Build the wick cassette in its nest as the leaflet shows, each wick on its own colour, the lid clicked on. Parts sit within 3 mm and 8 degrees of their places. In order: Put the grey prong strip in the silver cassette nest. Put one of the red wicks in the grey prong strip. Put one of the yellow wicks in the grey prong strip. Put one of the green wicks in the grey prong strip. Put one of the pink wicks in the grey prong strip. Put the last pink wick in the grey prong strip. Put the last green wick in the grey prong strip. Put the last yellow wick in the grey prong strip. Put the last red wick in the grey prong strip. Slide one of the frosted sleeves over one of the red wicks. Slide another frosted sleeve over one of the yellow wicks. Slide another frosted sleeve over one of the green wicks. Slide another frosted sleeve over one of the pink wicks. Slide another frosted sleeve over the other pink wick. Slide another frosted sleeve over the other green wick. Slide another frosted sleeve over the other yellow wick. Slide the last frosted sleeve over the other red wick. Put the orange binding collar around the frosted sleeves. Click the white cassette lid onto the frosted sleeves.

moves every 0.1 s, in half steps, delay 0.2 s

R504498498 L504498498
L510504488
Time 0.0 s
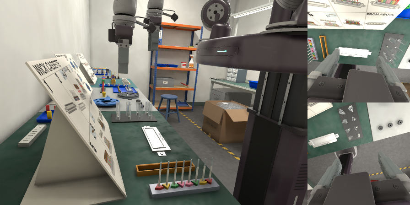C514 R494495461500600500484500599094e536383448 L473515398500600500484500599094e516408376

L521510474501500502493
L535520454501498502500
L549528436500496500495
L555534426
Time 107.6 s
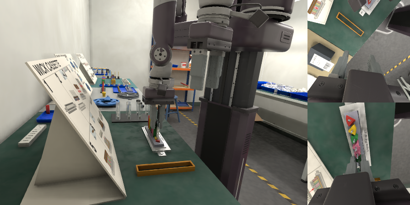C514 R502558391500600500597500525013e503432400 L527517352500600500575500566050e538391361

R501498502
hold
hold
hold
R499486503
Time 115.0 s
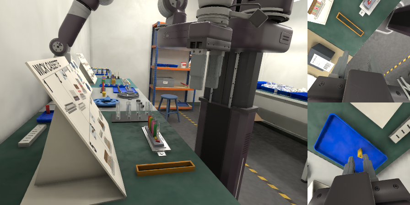C514 R405557434500600500455500411023e444443444 L527517353500600500575500566050e538391362

R502498499
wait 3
R504502498500498500500
R505508496500498500503
R504514494500498500500
R504518494500498500500
R505520496500498500496
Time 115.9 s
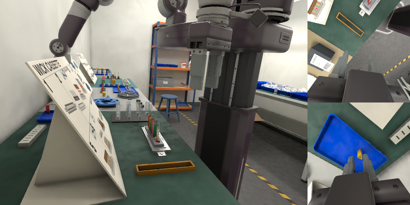C514 R405558433500600500456500410027e444445443 L527517353500600500575500566050e538391362

R504518498
R503514501
R503510501
hold
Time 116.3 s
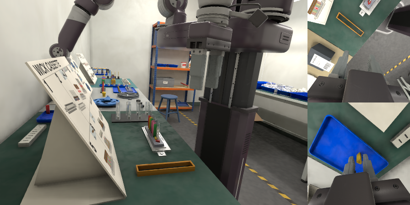C514 R405562433500600500457500410022e444449442 L527517353500600500575500566050e538391362

R502500499
hold
hold
R503498501500500500496
hold
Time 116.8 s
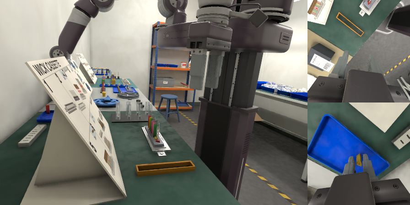C514 R405564433500600500457500410022e444449442 L527517353500600500575500566050e538391362

R503498501500500500496
R502498499500500500496
R502498499500500500496
R503498501500500500496
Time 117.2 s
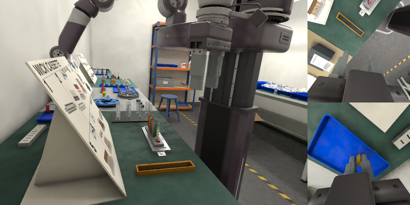C514 R405564433500600500457500410017e444449442 L527517353500600500575500566050e538391362

R503498501
R503498501500500500496
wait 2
R500486500
R501470502
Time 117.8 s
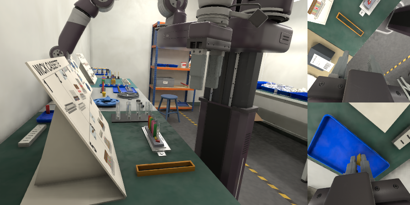C514 R405564433500600500457500410013e444449442 L527517353500600500575500566050e538391362

R500446500
R505430502
R528426513500510500500
R555432527500520500500e535424517
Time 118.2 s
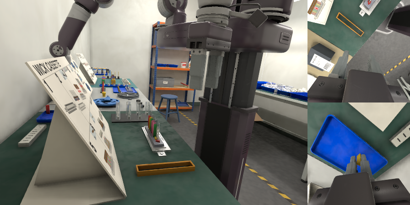C514 R405556433500600500457500410013e445440443 L527517353500600500575500566050e538391362

R577448530499524498500
R590462525501524497500
R600480518501524497500
R606488513501522497500
